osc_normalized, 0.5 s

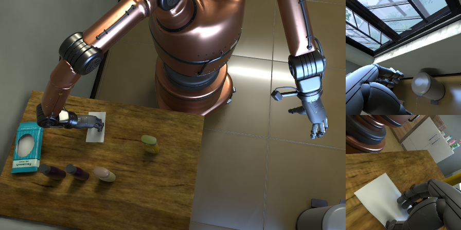R 113 -593 13, 0 3 -100, 50 86 2, 30, tips 13 18 104, 18 61 105, 4 61 105, -10 60 102. L 607 -62 292, 0 0 -100, -100 0 0, 81, tips 13 10 103, 18 -89 104, 3 -89 105, -11 -90 102. Camera 628 -536 1131, -30 19 -93, 58 81 -2

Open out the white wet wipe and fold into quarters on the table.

[0.008, 0.022, 0.001, -0.029, 0.018, -0.001, 0.45, -0.001, 0.023, -0.003, 0.000, -0.007, 0.000, 0.000, -0.007, 0.000, 0.000, -0.006, 0.000, 0.000, 0.000, 0.000, 0.000, 0.000, 0.000, -1.00, 0.000, 0.000, 0.000, 0.000, 0.000, 0.000, 0.000, 0.000, 0.000, 0.000, 0.000, 0.000]
